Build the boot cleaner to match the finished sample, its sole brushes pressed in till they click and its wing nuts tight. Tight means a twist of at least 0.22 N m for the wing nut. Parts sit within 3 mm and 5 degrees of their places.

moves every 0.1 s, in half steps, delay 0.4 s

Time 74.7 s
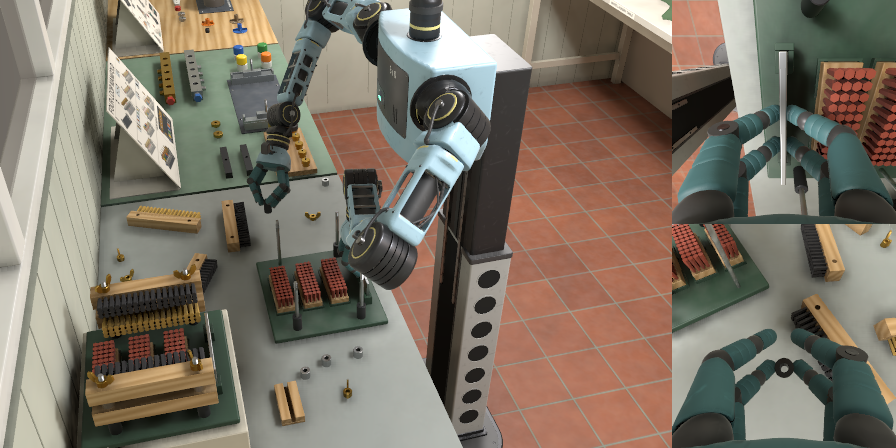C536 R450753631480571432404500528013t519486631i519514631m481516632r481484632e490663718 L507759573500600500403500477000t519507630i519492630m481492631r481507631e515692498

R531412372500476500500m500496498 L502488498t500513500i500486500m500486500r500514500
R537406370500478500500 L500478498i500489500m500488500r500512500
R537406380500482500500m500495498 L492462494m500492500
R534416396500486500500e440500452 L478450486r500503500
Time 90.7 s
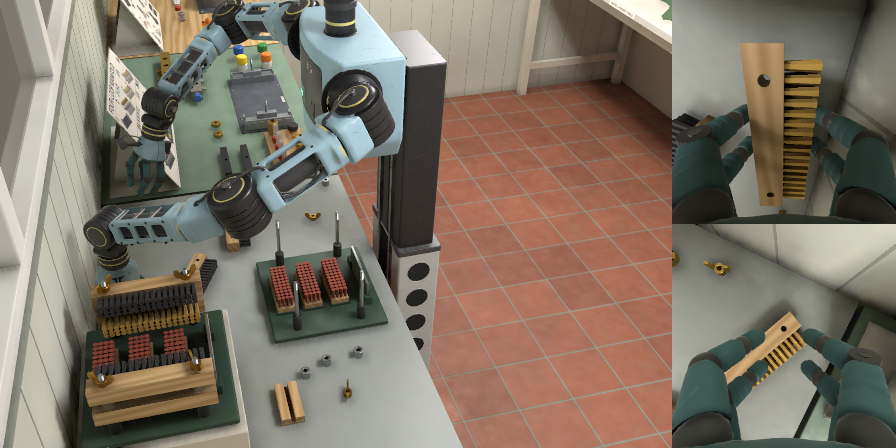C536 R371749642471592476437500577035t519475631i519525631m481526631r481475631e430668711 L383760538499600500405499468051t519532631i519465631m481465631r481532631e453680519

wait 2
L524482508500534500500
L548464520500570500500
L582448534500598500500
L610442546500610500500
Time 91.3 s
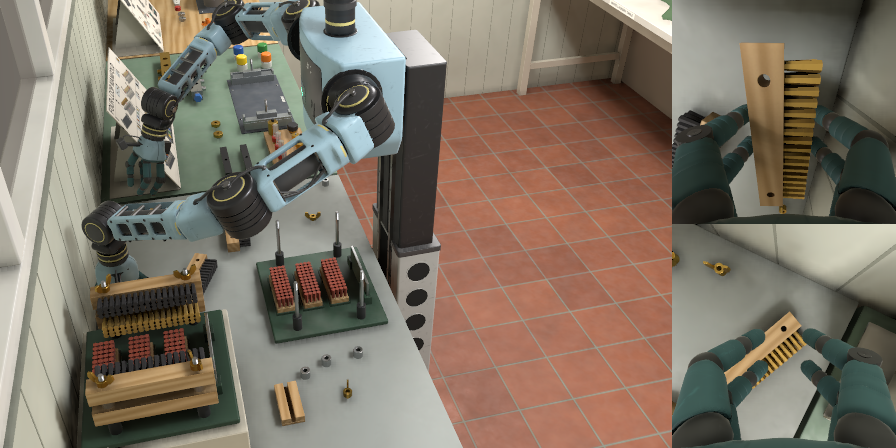C536 R371749642471592476437500577035t519475631i519525631m481526631r481475631e430668711 L383758538500600500405500469051t519532631i519465631m481465631r481532631e454679518

L632440557500612498500
L646438563500610498500
L650438567500604496500
L652440569500600496500
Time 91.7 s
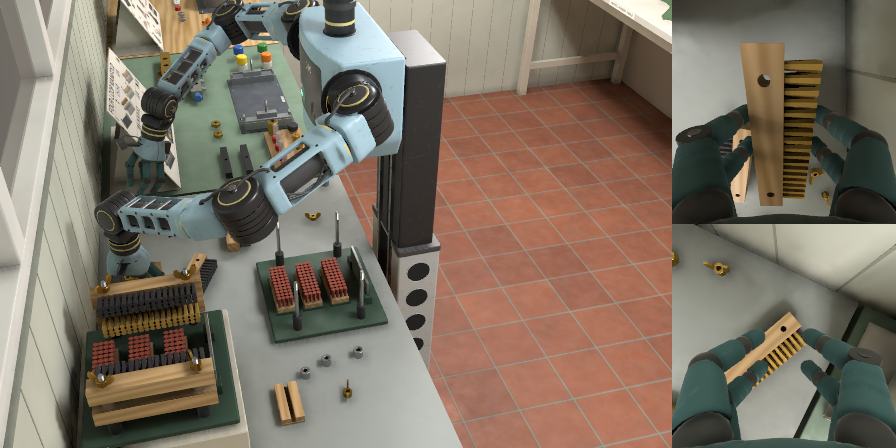C536 R371749642471592476437500577035t519475631i519525631m481526631r481475631e430668711 L391753542499600499400499507051t519532631i519465631m481465631r481532631e457677511

L652440571500594496500
L650442571500588496500
L642450565500574496500e504482492
L626458557500560496500
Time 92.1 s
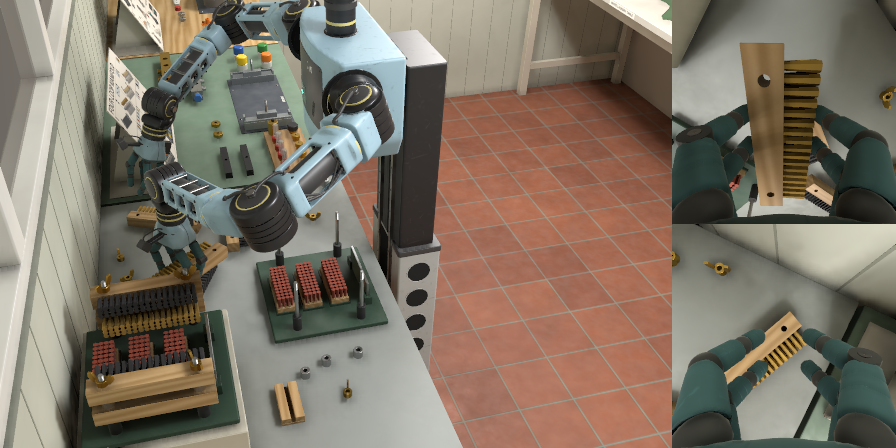C536 R371749642471592476437500577035t519475631i519525631m481526631r481475631e430668711 L414742553498600499424499565051t519532631i519465631m481465631r481532631e466672500

L600472544500538496500
L572486532500520496500
L542494518
hold
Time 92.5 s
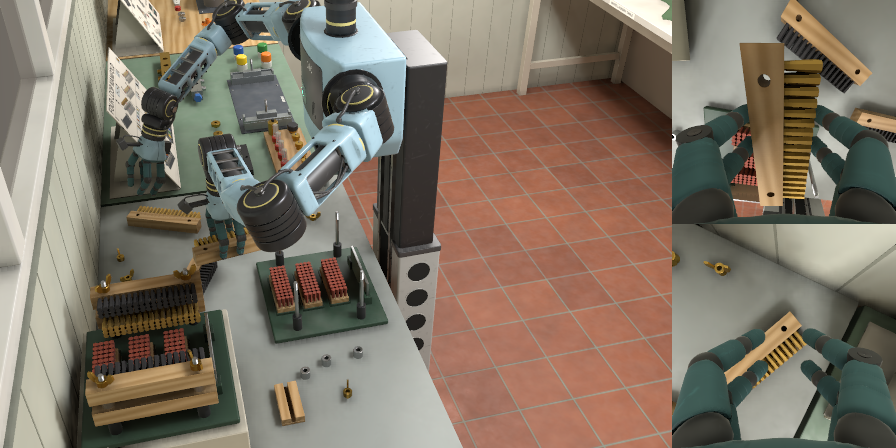C536 R371749642471592476437500577035t519475631i519525631m481526631r481475631e430668711 L438733565498600500463500593051t519532631i519465631m481465631r481532631e470669496

hold
hold
hold
hold
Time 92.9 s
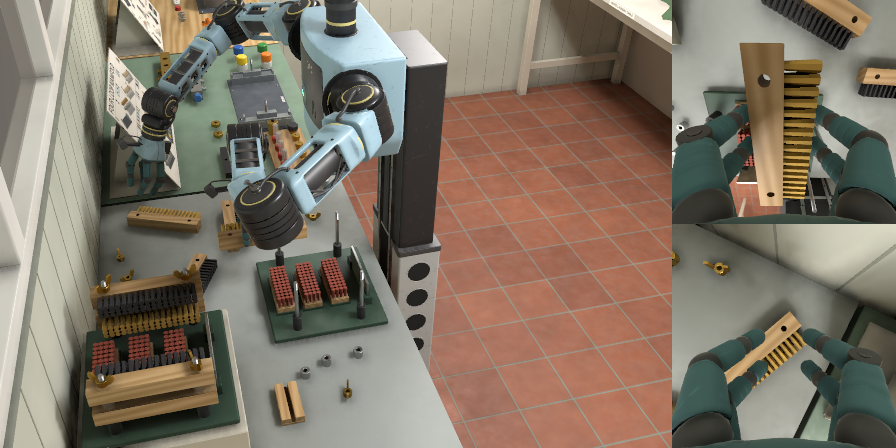C536 R371749642471592476437500577035t519475631i519525631m481526631r481475631e430668711 L449731570499600500475500597051t519532631i519465631m481465631r481532631e468668496

hold
L502500500
L502500502
hold
L502500500
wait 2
B498503500
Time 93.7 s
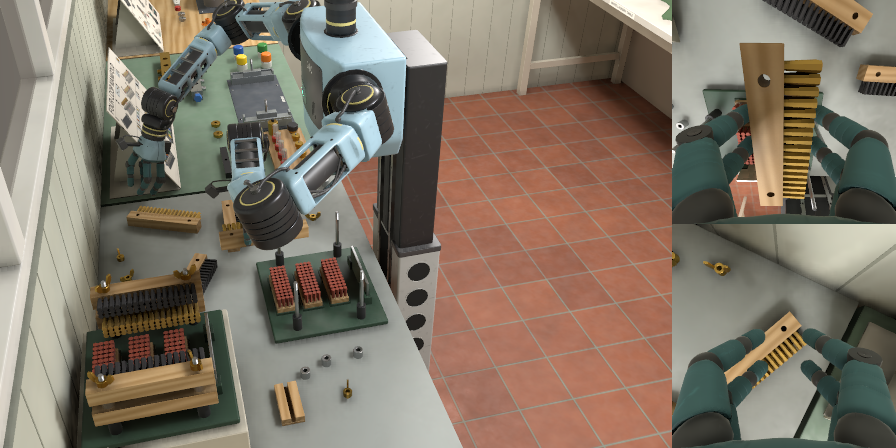C536 R371749642471592476437500577035t519475631i519525631m481526631r481475631e430668711 L450731570500600500475500597051t519532631i519465631m481465631r481532631e468668497

B491512500
B481524500
B472535500
B467541501
B466543501
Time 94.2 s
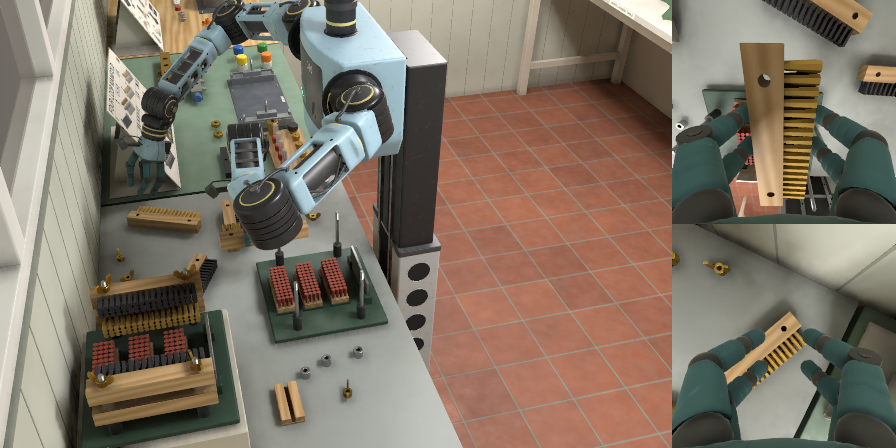C536 R371749641471592476437500577035t519475631i519525631m481526631r481475631e431668711 L450731570500600500475500597051t519532631i519465631m481465631r481532631e468669496

B469540501
B475532500
B484521500
B493509500
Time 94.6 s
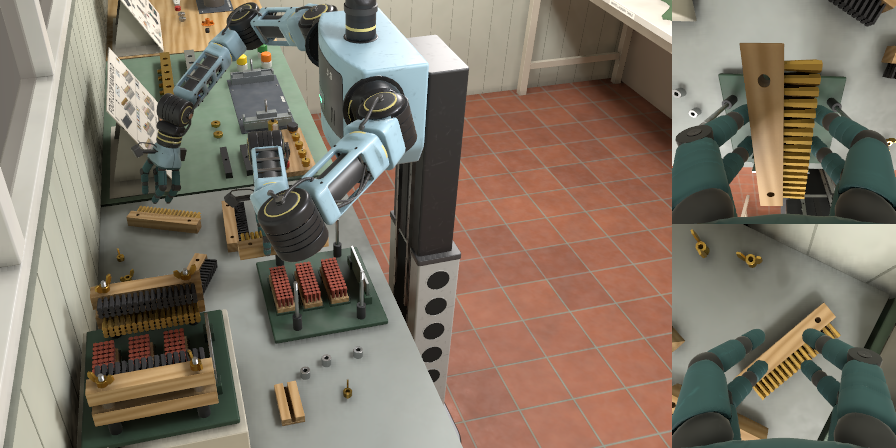C536 R385749631471592476437500577035t519475631i519525631m481526631r481475631e444668701 L464731560500600500475500597051t519532631i519465631m481465631r481532631e483668486

hold
hold
hold
hold
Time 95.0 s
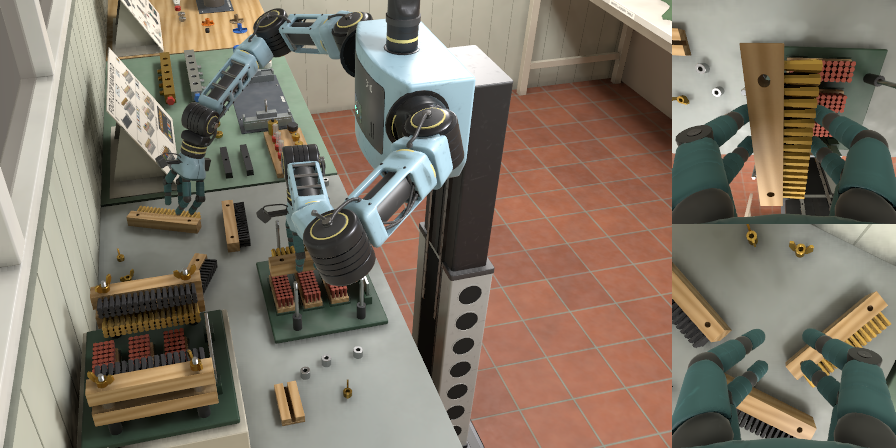C536 R400748619470592476437500577035t519475631i519525631m481526631r481475631e458668689 L479731548500600500475500597051t519532631i519465631m481465631r481532631e496669476

hold
hold
hold
hold
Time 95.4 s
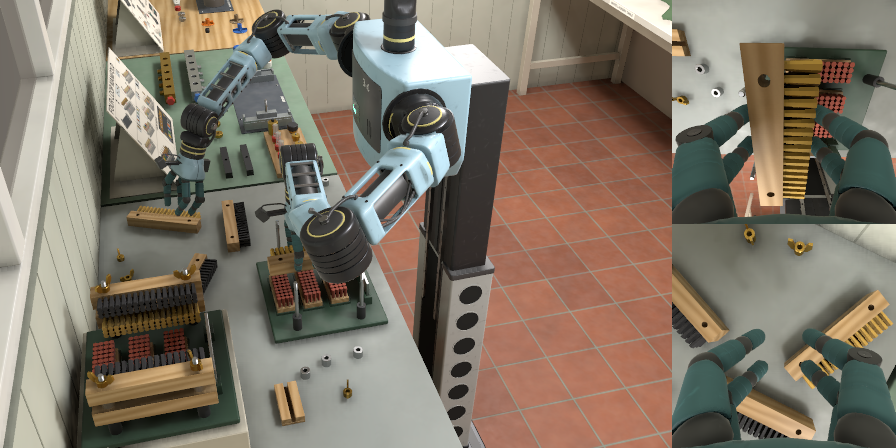C536 R399750620471593476437500577035t519475631i519525631m481526631r481475631e458668689 L477731549500600500475500597051t519532631i519465631m481465631r481532631e497669475

L514500490
L528502476500502500500
L540504466
L540504464
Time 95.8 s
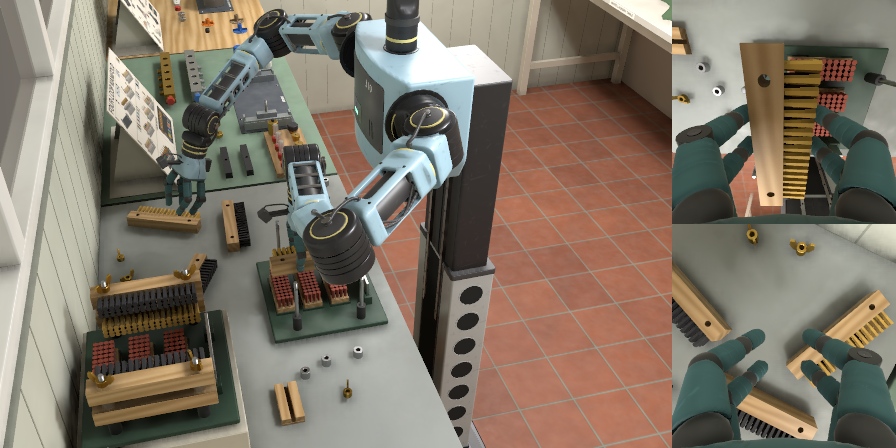C536 R400749620471592476437500577035t519475631i519525631m481526631r481475631e458668689 L478731549500600500475500597051t519532631i519465631m481465631r481532631e497669475

L530506476500502500500
L516510488
L506516496
L502520500498500498500
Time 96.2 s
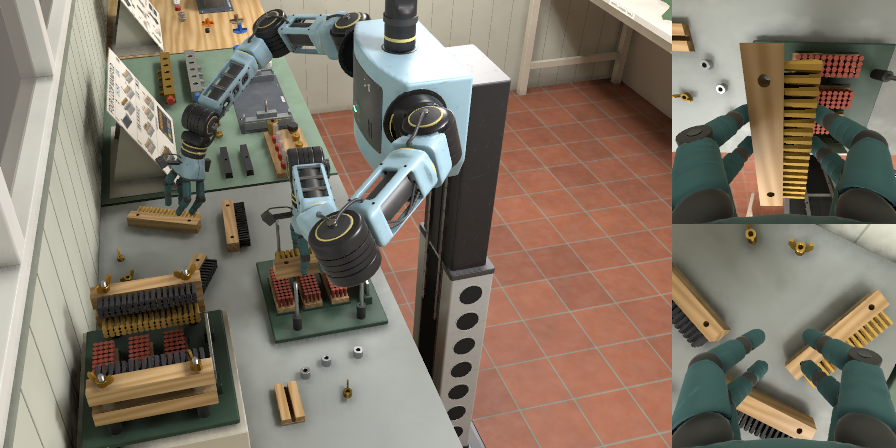C536 R399749620471592476437500577035t519475631i519525631m481526631r481475631e458668689 L481731546500600500475500597051t519532631i519465631m481465631r481532631e501668472

L502516500
hold
hold
hold
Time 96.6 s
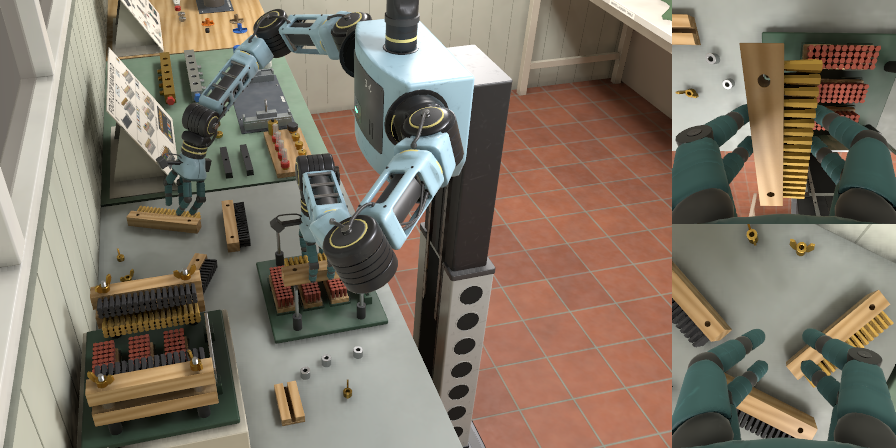C536 R399749620471592476437500577035t519475631i519525631m481526631r481475631e458668689 L485733543500600500476500597051t519532631i519465631m481465631r481532631e505668470

hold
L502510500
L502520500
L502524500
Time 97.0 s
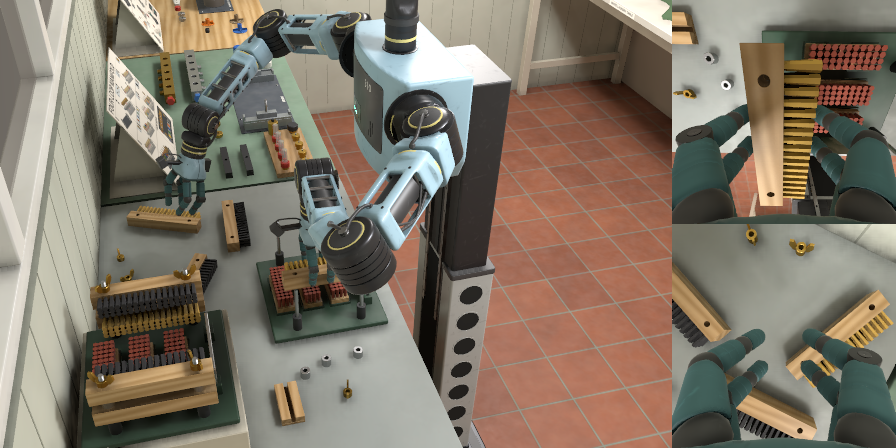C536 R399749620471592476437500577035t519475631i519525631m481526631r481475631e458668689 L485735543500600499476501597051t519532631i519465631m481465631r481532631e505669470

L502520500
L502512500
hold
hold
hold
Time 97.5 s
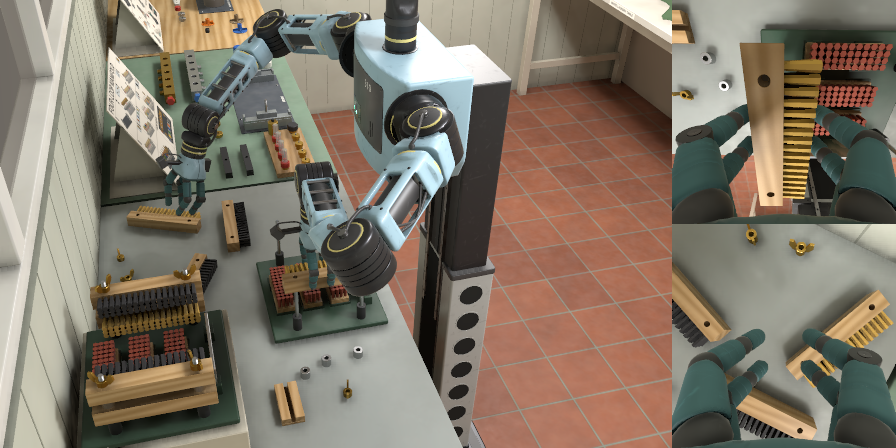C536 R399749620471592476437500577035t519475631i519525631m481526631r481475631e458668689 L485738543501600499476501597051t519532631i519465631m481465631r481532631e505671471

L504532500
L504564500
L504588500
L502588500
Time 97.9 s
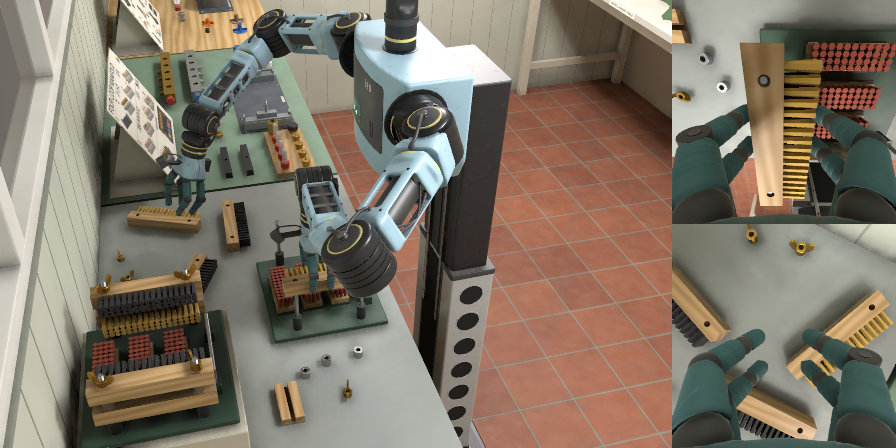C536 R399749620471592476437500577035t519475631i519525631m481526631r481475631e458668689 L485740543501600499476501597051t519532631i519465631m481465631r481532631e505671471

L502566500
L502540500
hold
L504506500
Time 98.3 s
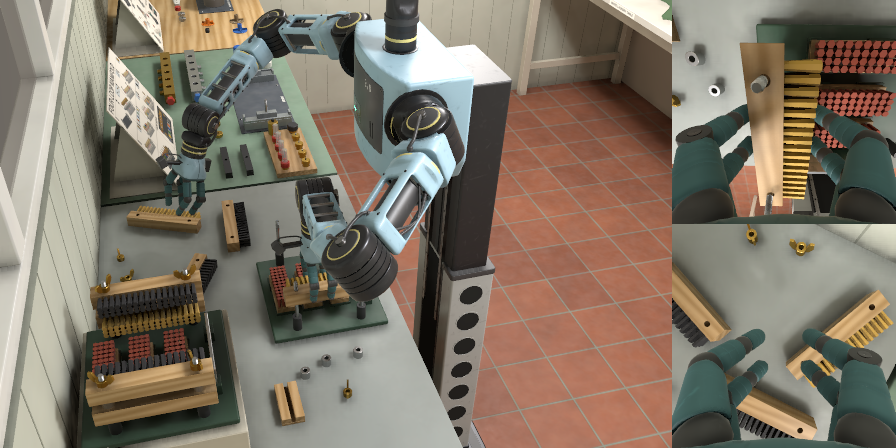C536 R399749620471592476437500577035t519475631i519525631m481526631r481475631e458668689 L485748543501600499476501597051t519532631i519465631m481465631r481532631e505675472

hold
hold
R490500514508530488500t500494500i500506500m500506500r500493500 L502500500t500483496i500530492m500530492r500473492
R474502530514562476500t500482500i500518500m500518500r500481500 L502498500t500494499i500510498m500510498r500490498
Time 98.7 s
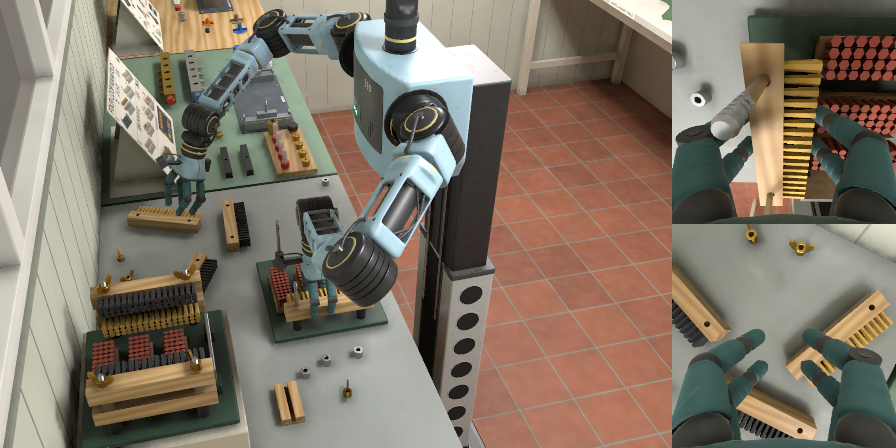C536 R399749620471592476437500577035t519475631i519525631m481526631r481475631e458668689 L485757543501600499476501597051t519532631i519465631m481465631r481532631e505679474

R454514548516586466500t500480500i500521500m500520500r500479500 L502490500t500501500i500499500m500499500r500501500
R442526560514592462500 L500480500t500503500i500497500m500497500r500503500
R438536566510588462500i500508500 L492464496t500505500i500496500m500496500r500505500
R442542564506580466500 L480454490t500511500i500490500m500490500r500511500
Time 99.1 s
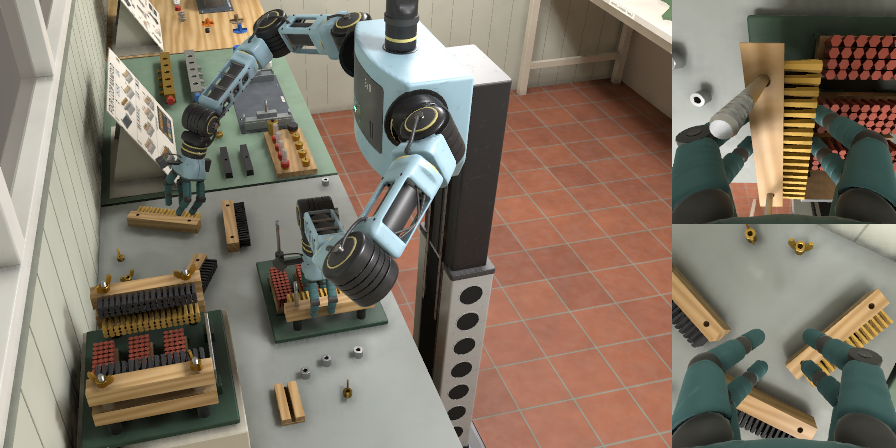C536 R399749620471593478439500579037t519473631i519526631m481527631r481474631e458668689 L485757543501600499476501597052t519532631i519465631m481465631r481532631e505679473

R454538552502564472500r500499500 L450448476t500509500i500492500m500492500r500509500e494460488
R470534536500550480500 L418448460t500505501i500497500m500497500e494452484
R484520518500530488500 L396456438500500502500
R494510508 L392470418500500506500
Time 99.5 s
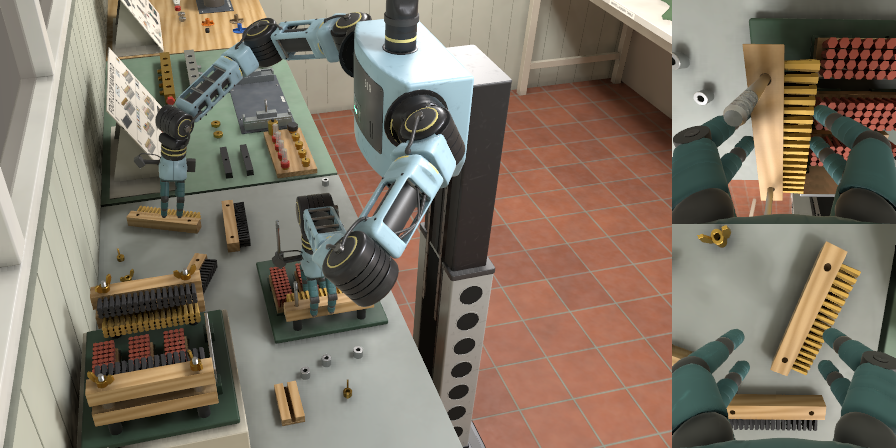C536 R390753630486599497485501599076t519454631i519546631m481545631r481454631e451671679 L484754543500600499476501597058t519536631i519461631m481461631r481536631e505678473

L416492396496500520500
L451516380492500532500
L501538382490500542500
L540550396490500544500
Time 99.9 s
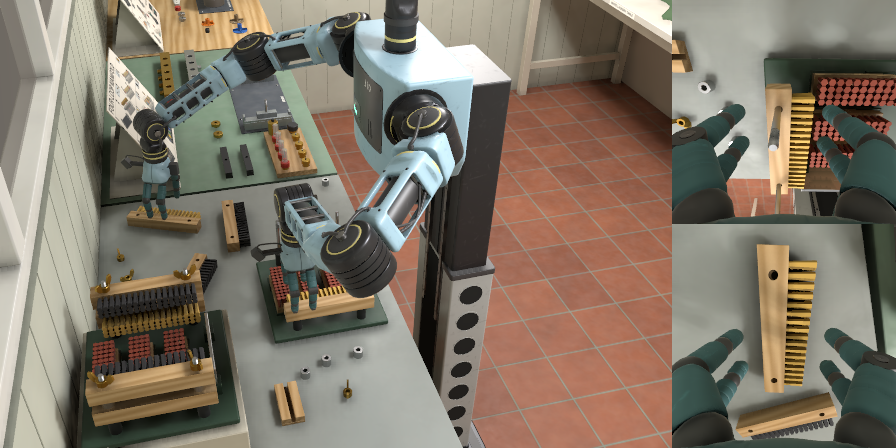C536 R384760637500600500517500598077t519453631i519547631m481546631r481453631e447675669 L473746537500600499476501597073t519544631i519455631m481455631r481544631e505671471

L568554420490500540500
L576550442492500532500
L568540462494500524500
L552530478496502516500
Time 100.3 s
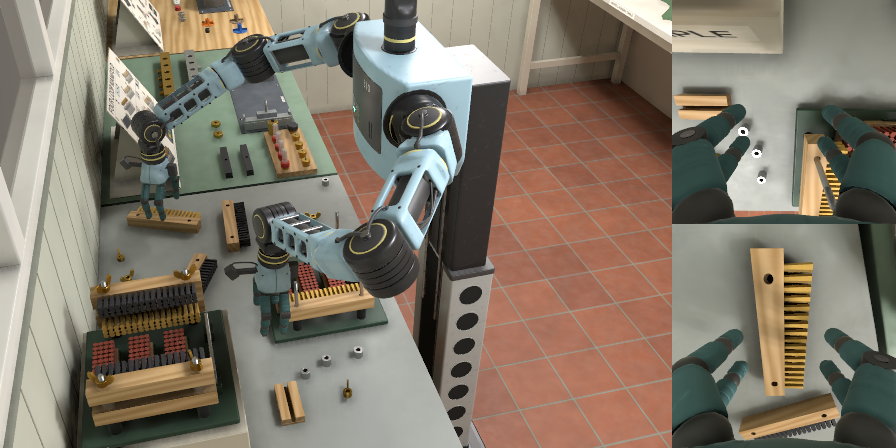C536 R383760637501600500519500598077t519453631i519547631m481546631r481453631e447675669 L461747518486599496476500597073t519544632i519456631m481456631r481544631e516667465

L532518488
L516510496
hold
hold
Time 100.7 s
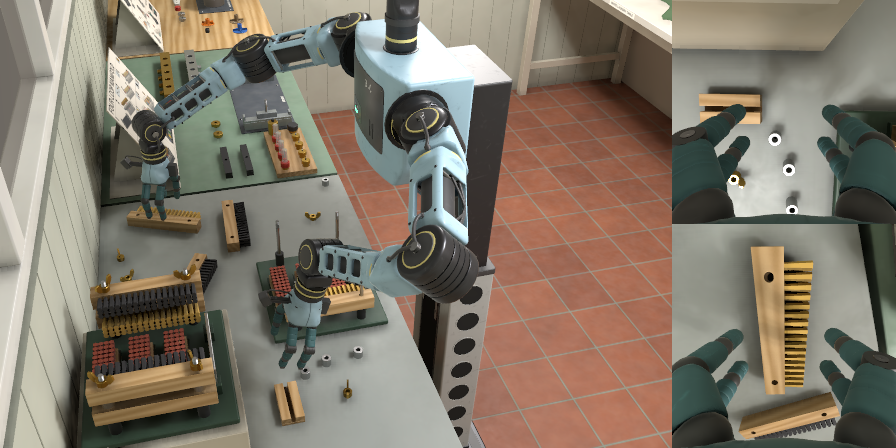C536 R384760637500600500519500598077t519453631i519547631m481546631r481453631e447675668 L472756506467594492476500597073t519544632i519456631m481456631r481544631e534666461

hold
R504516500
R504532498
R504546498
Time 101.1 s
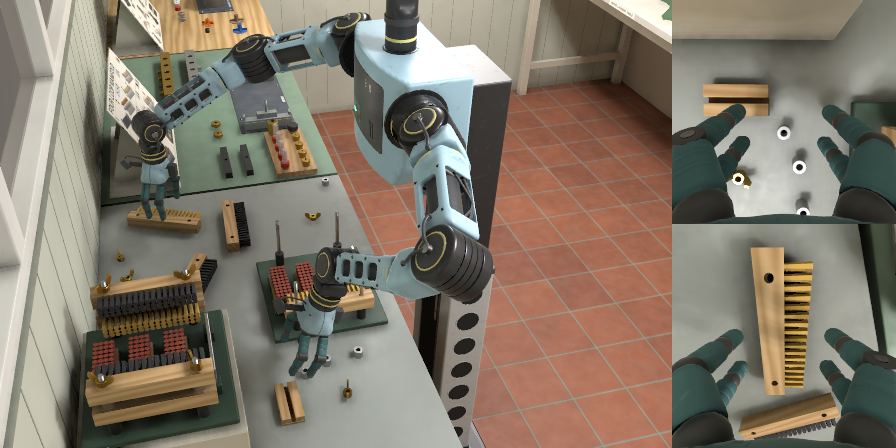C536 R383760637500600500519500598077t519453631i519547631m481546631r481453631e447675668 L476758505463592491476500597073t519544632i519456631m481456631r481544631e538666461

R502544500500500502500
R502536500
R502524500
R502512500
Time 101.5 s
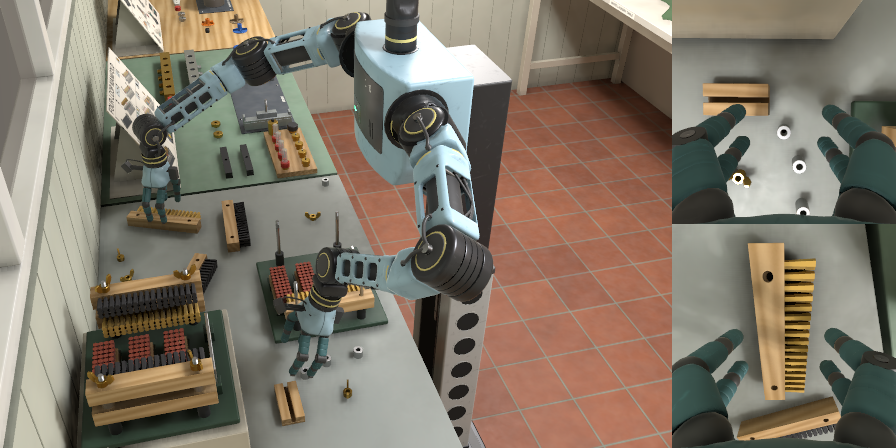C536 R384762637501600500519500598077t519453631i519547631m481546631r481453631e447676667 L476758505463593491476500597073t519544632i519456631m481456631r481544631e538666461

R502506502
hold
hold
hold
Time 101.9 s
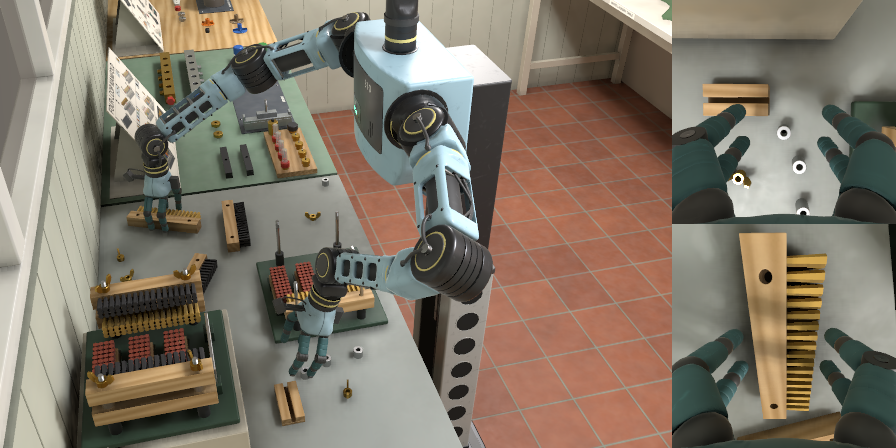C536 R383769637500600500519500598077t519453631i519547631m481546631r481453631e447680664 L476758505463593491476500597073t519544632i519456631m481456631r481544631e538666461

Rt500506500i500495500m500494500r500506500
Rt500513500i500489500m500488500r500512500
Rt500512500i500489500m500488500
Rt500512500i500489500m500488500r500511500
Rt500512500i500488500m500488500r500512500
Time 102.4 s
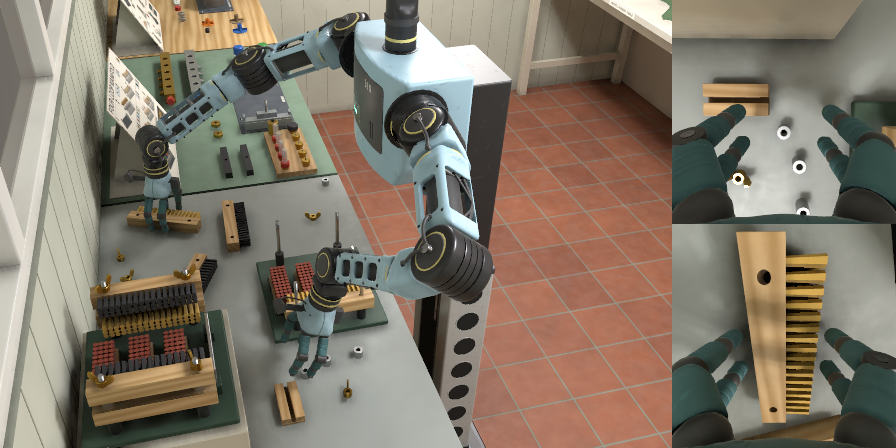C536 R383770637500600500519500598077t519454631i519547631m481546631r481453631e447680663 L476758505463593491476500597073t519544632i519456631m481456631r481544631e538666461

Rt500501500i500499500m500499500r500504500
Rt500509498i500486497m500485497r500513497
Rt500518495i500471492m500471492r500526492
Rt500525493i500461487m500461487r500536487
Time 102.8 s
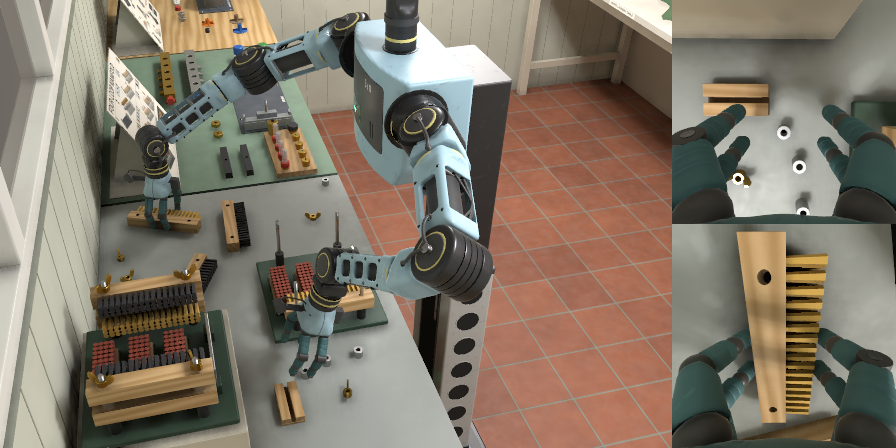C536 R383770637500600500519500598054t519466631i519536631m481536631r481465631e447680663 L476758505463593491476500597073t519544632i519456631m481456631r481544631e538666461

R502490500
R502482500t500524493
R502466500
R504452502
R504442500
R504444502
R502460500
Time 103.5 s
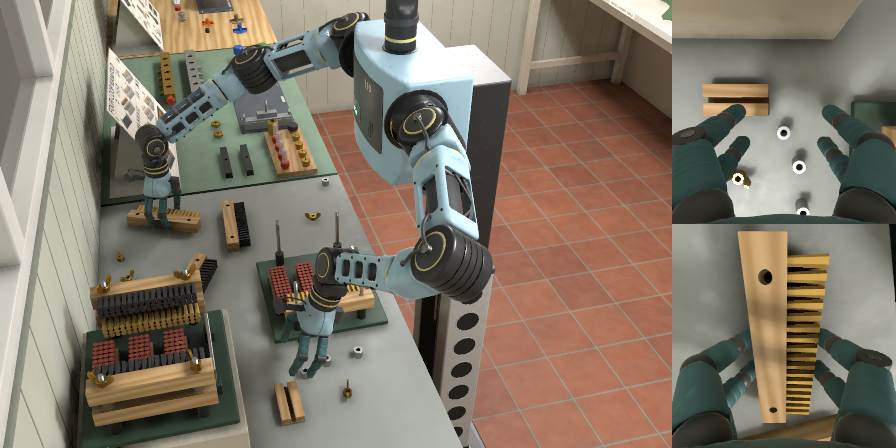C536 R383769637500600500519500598051t519468631i519535631m481535631r481467631e447680664 L476758505463593491476500597073t519544632i519456631m481456631r481544631e538666461

R502478500
hold
hold
hold
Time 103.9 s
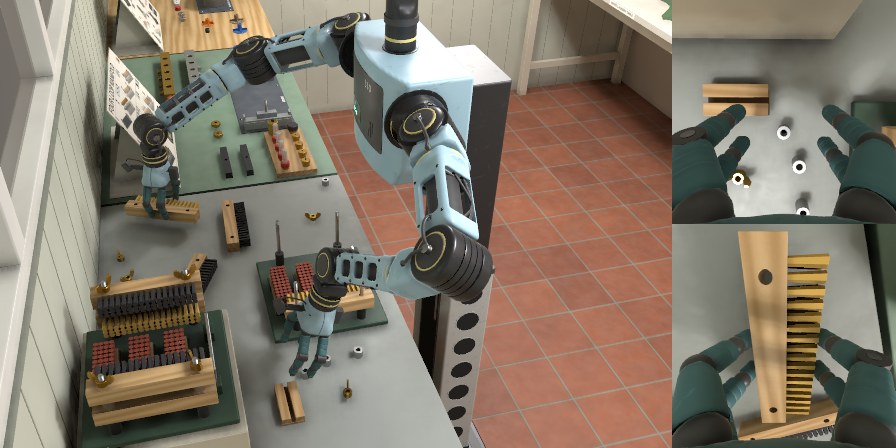C536 R384761637499600500519500598051t519468631i519535631m481535631r481467631e447676669 L476758505463593491476500597073t519544632i519456631m481456631r481544631e538666461

L484484512500500496500
L462470526502498492500
L428462548504500486500
L404462568504500484500e376518523
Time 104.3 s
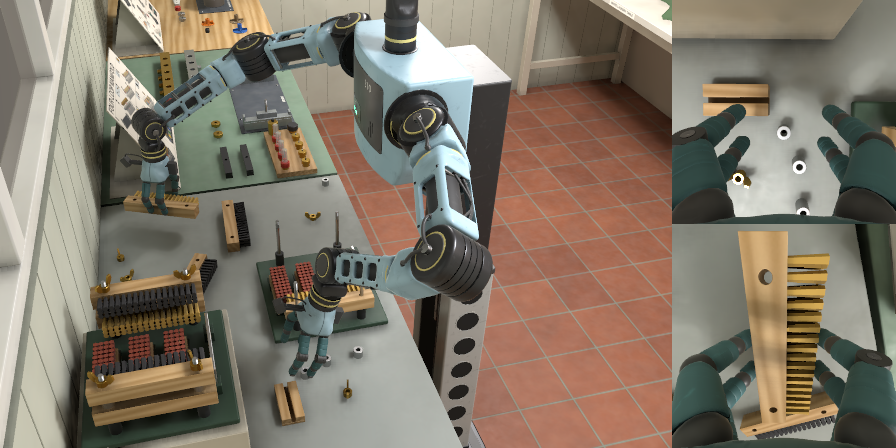C536 R383758637500600500519500598051t519468631i519535631m481535631r481467631e447674669 L476758505463593491476500597073t519544632i519456631m481456631r481544631e538666461

L396468578504500482500e362516533
L402476578504500484500
L426486564
L450494548502500494500
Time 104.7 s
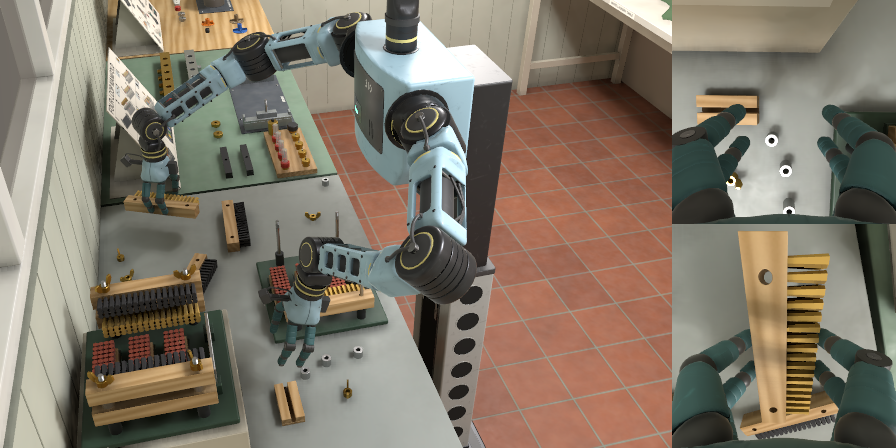C536 R384758637500600500519500598051t519468631i519535631m481535631r481467631e447674669 L468754509468594492476500597073t519544632i519456631m481456631r481544631e532667462

L476496528
L492498512
hold
hold
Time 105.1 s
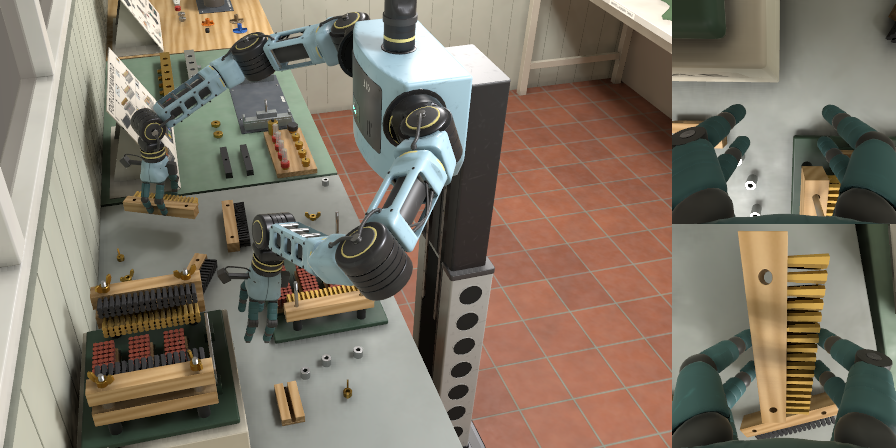C536 R383759637500600500519500598051t519468631i519535631m481535631r481467631e447674669 L452751521477597494476501597073t519544632i519456631m481456631r481544631e511670467

hold
hold
B500496499
B499486497
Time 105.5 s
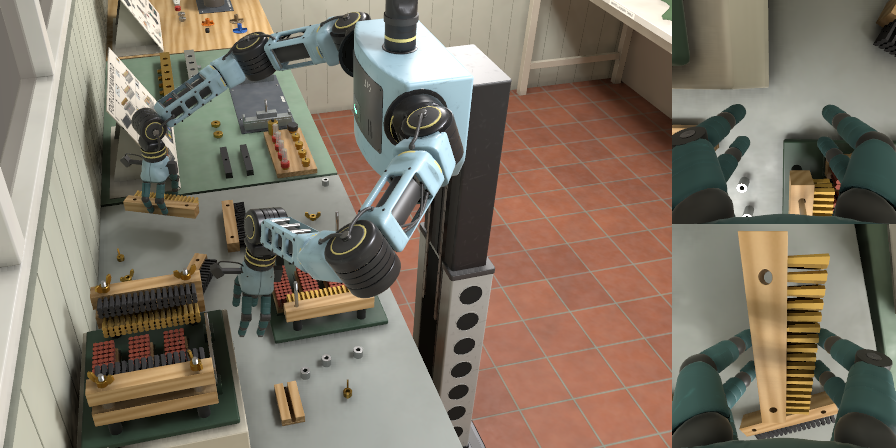C536 R383758637500600500519500598051t519468631i519535631m481535631r481467631e447674670 L450751524477597494476500597073t519544632i519456631m481456631r481544631e506671470

B499475496
R502500510498500500500 B499472496
R500502512 B499480497
hold
hold
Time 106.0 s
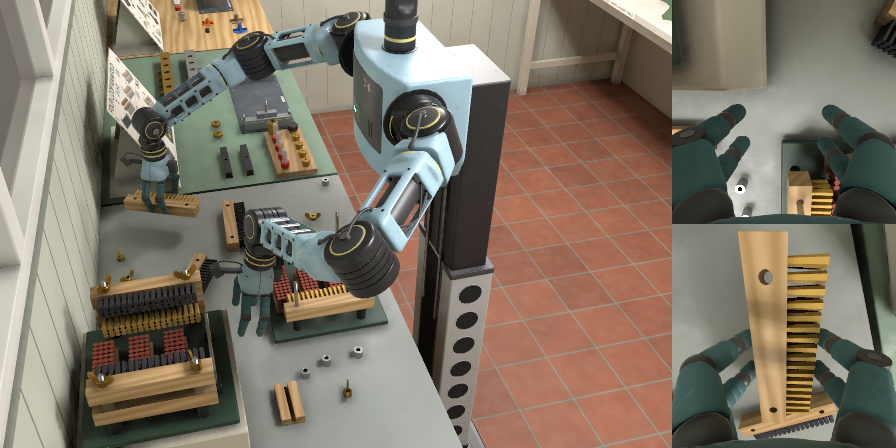C536 R383758639500600501519499598051t519468631i519535631m481535631r481467631e447674672 L449751525477597495476500597073t519544632i519456631m481456631r481544631e505671472

hold
hold
L500498506
hold
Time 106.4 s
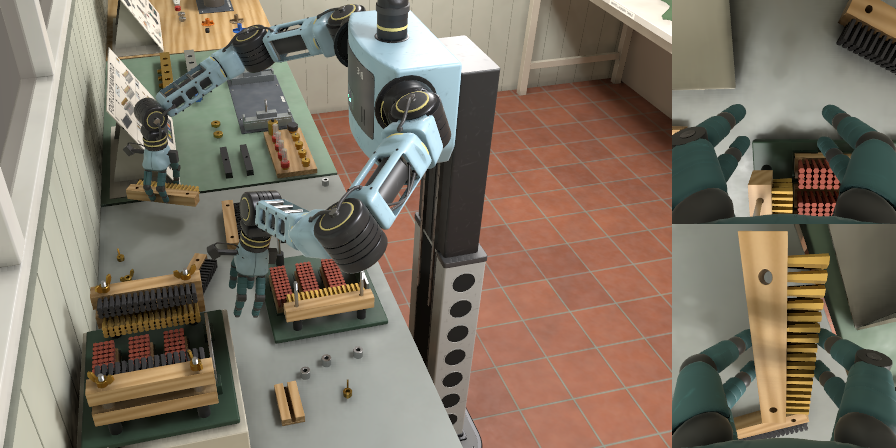C536 R381759652500600499520501598051t519468631i519535631m481535631r481467631e446674681 L446750538477597493477501597073t519544632i519456631m481456631r481544631e502671481

hold
hold
hold
hold
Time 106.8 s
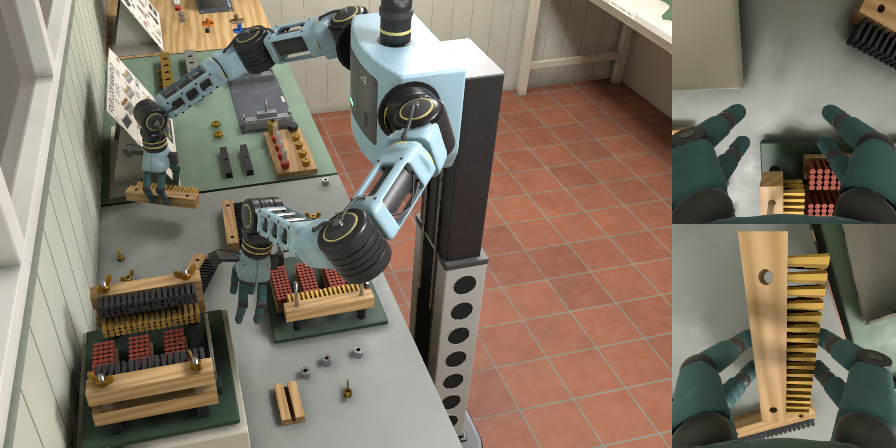C536 R382758648500600500520500598051t519468631i519535631m481535631r481467631e446674681 L447751534477597495477500597073t519544632i519456631m481456631r481544631e503671480

hold
hold
B500501500
B498509500
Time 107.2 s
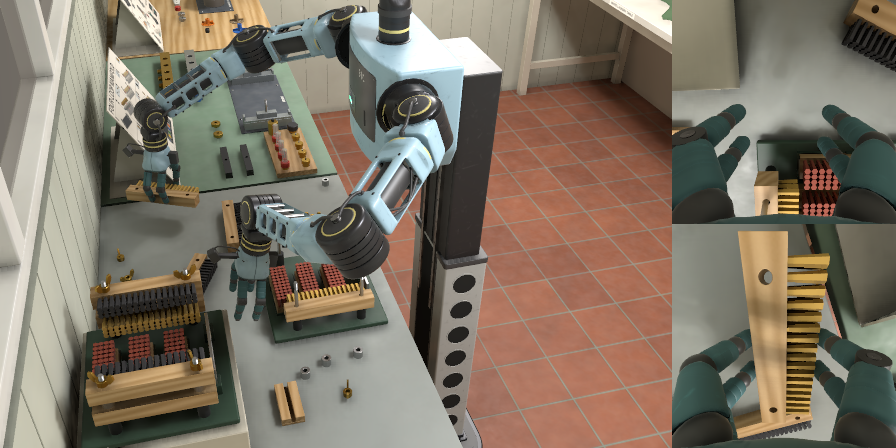C536 R382759650500600500520500598051t519468631i519535631m481535631r481467631e446674681 L447751535477597494477500597073t519544632i519456631m481456631r481544631e503671481

B494523500
B490536500
B488542500
B489539500
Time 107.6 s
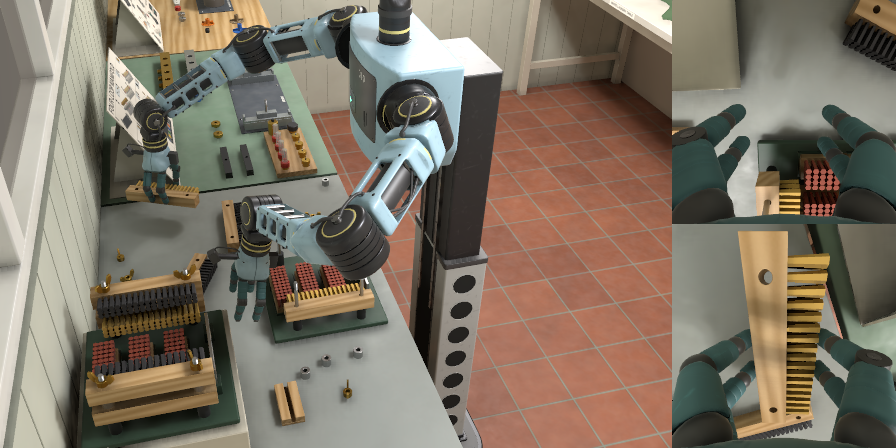C536 R382759649500600500520500598051t519468631i519535631m481535631r481467631e446674681 L447751535477597494477500597073t519544632i519456631m481456631r481544631e503671480

B493527500
hold
hold
hold
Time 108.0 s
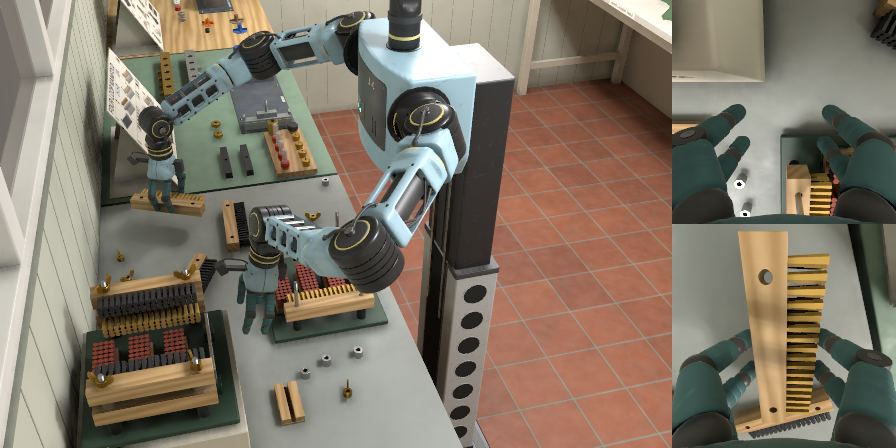C536 R388758637500600500520500598051t519468631i519535631m481535631r481467631e453674669 L454751523477597494477500597073t519544632i519456631m481456631r481544631e510671468

hold
hold
hold
hold
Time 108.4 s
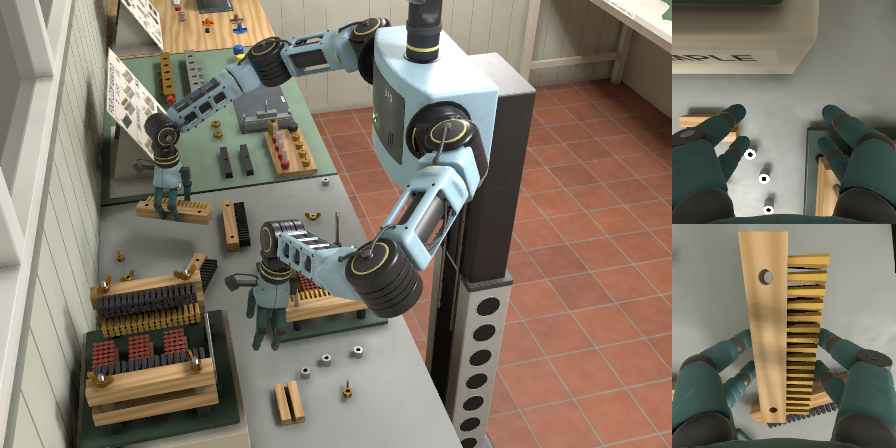C536 R392758630500600500520500598051t519468631i519535631m481535631r481467631e456675662 L457751516477597495477500597073t519544632i519456631m481456631r481544631e512671463

hold
hold
hold
hold
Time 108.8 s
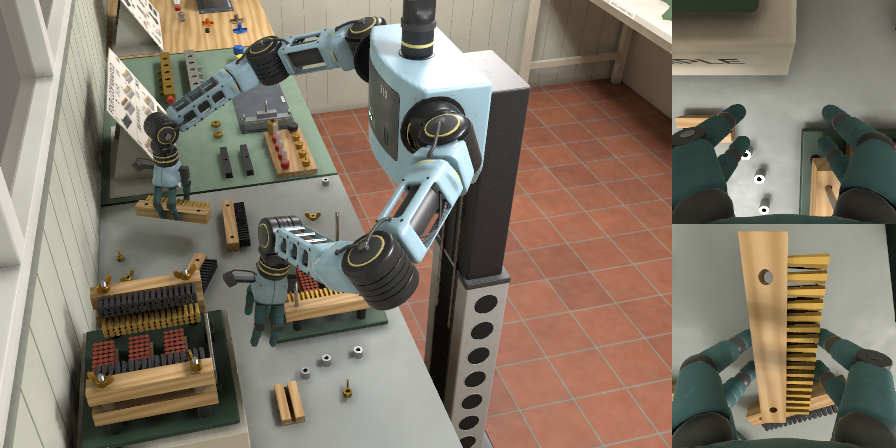C536 R392758631500600500520500598051t519468631i519535631m481535631r481467631e456674663 L457751517477597494477500597073t519544632i519456631m481456631r481544631e513671462

hold
R516476482500466500500
R528458466500430500500
R546440444500402500500
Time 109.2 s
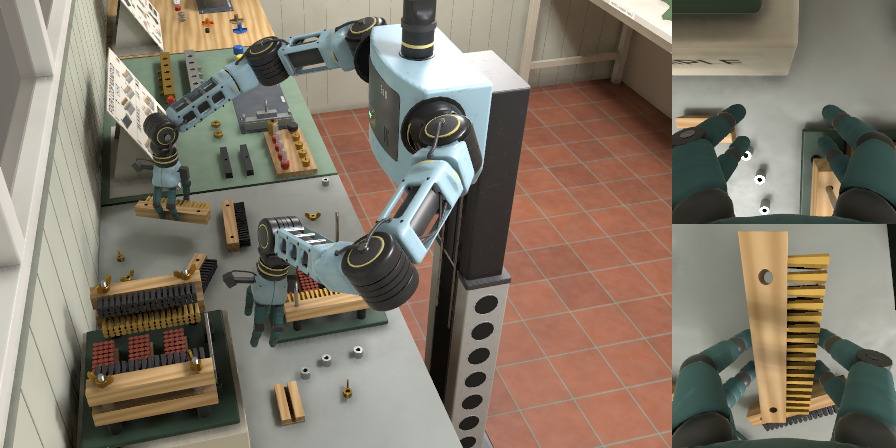C536 R392759632500600500520500598051t519468631i519535631m481535631r481467631e456674663 L457751517477597494477500597073t519544632i519456631m481456631r481544631e513671463

R564434430500390500500
R582432418500386500500
R594434412500384498500
R602436410500384498500
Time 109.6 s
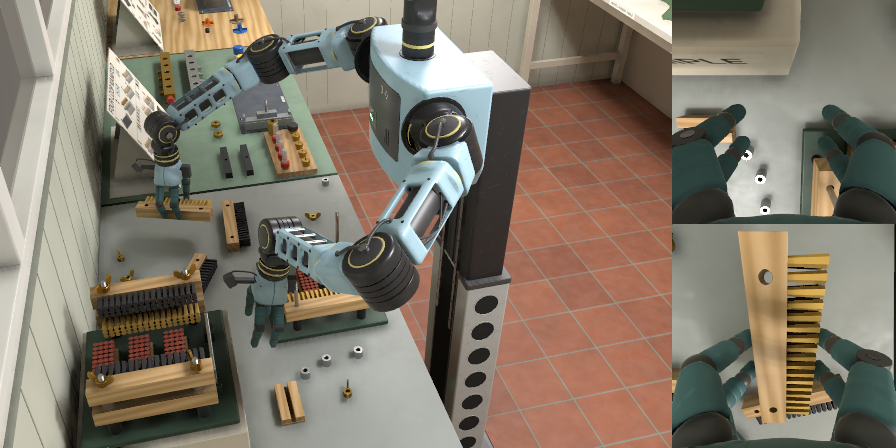C536 R394756629500600500504500600051t519468631i519535631m481535631r481467631e456673664 L457751517477597494477500597073t519544632i519456631m481456631r481544631e513671463

R610440412500384498500
R616444417500384498500
R622450421500384498500
R626454425500386498500e486480482
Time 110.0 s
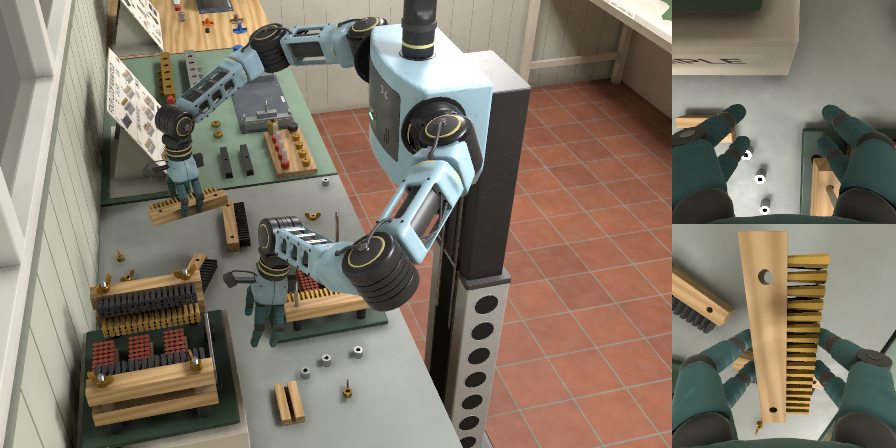C536 R405745617499600500443499582051t519468631i519535631m481535631r481467631e458668669 L457751517477597494477500597073t519544632i519456631m481456631r481544631e513671463

R630458429502386498500e484486478
R632462435502384498500e482490472
R634468441502384498500e480494464
R634474449500384498500e480494462
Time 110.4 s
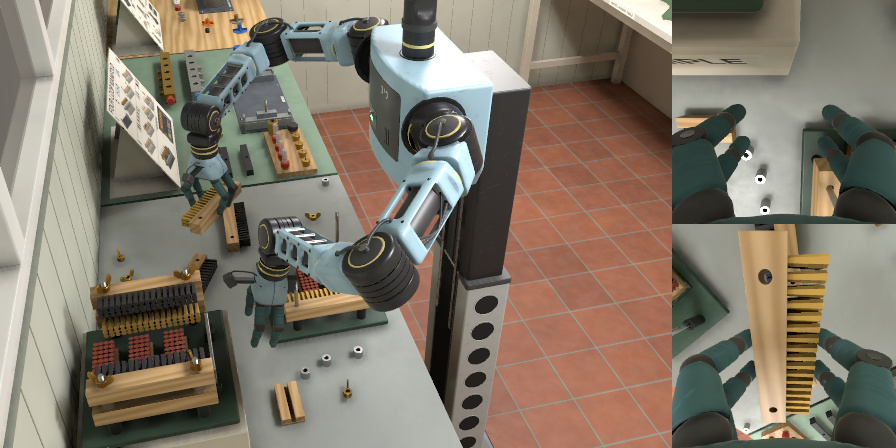C536 R424735602499600500404499528051t519468631i519535631m481535631r481467631e457665670 L457751517477597494477500597073t519544632i519456631m481456631r481544631e513671463

R634480455500384498500e478496452
R634488461500384498500e478500446
R632494469502384498500e476500440
R626502475502386498500
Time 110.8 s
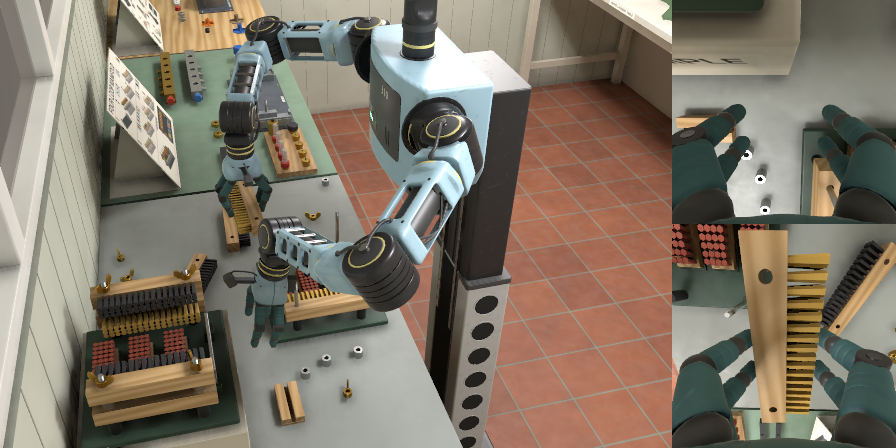C536 R446729591499600500407499462051t519468631i519535631m481535631r481467631e455663666 L457751517477597494477500597073t519544632i519456631m481456631r481544631e513671463

R614510483500388498500
R588518490500398498500
R564522496500412498500
R536518500500440498500
